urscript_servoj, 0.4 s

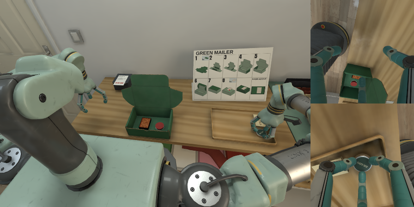R joints 95 68 -114 80 -109 84 36, 470 -532 828, 0 -1 -100, -64 77 -1, 33, tips 0 -23 145, 22 12 146, -22 13 146. L joints 104 57 -93 114 -119 117 63, 437 294 991, 0 0 -100, 70 71 0, 100, tips 0 58 147, 50 -29 146, -50 -29 146. Torso joints 324. Base. Camera -69 -185 1506, 70 21 -69, 19 -98 -11
servoj([1.6610, 1.1948, -1.9887, 1.3901, -1.9080, 1.4746, 0.6201]) # right
rq_move(196) # right
set_thumb([0.000, -0.023, 0.145]) # right
set_index([0.022, 0.012, 0.146]) # right
set_middle([-0.022, 0.013, 0.146]) # right
servoj([1.8073, 1.0017, -1.6165, 1.9830, -2.0762, 2.0386, 1.0966]) # left
rq_move(75) # left
set_thumb([0.000, 0.058, 0.147]) # left
set_index([0.050, -0.029, 0.146]) # left
set_middle([-0.050, -0.029, 0.146]) # left
set_torso([0.324])
set_base([0.000, 0.000, 0.0000])

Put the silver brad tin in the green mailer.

servoj([1.6515, 1.1912, -1.9886, 1.3880, -1.9058, 1.4652, 0.6252]) # right
rq_move(164) # right
set_thumb([0.000, -0.035, 0.147]) # right
set_index([0.030, 0.017, 0.147]) # right
set_middle([-0.030, 0.017, 0.146]) # right
servoj([1.8072, 1.0000, -1.6169, 1.9806, -2.0762, 2.0388, 1.0958]) # left
set_thumb([0.000, 0.059, 0.146]) # left
set_index([0.051, -0.029, 0.146]) # left
